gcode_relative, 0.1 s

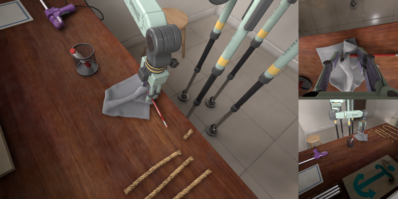R 421 409 788, 7 -10 -99, -59 80 -12, 50. Camera 409 791 1312, 0 -54 -84, -98 -16 10

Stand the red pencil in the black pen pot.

G91 G1 X-0.1 Y0.0 Z-1.1
